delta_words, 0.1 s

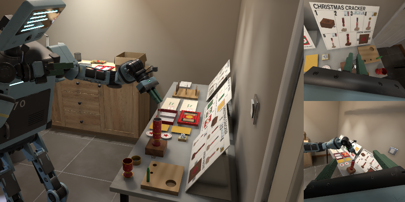R -329 269 949, 80 7 60, 57 -43 -70, 110. L 44 481 1157, 59 69 -43, -59 0 -81, 12. Camera 1561, 1 39 92, 100 -2 0

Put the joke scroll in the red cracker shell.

R right 0 L down 4 tipaway 0 close 4
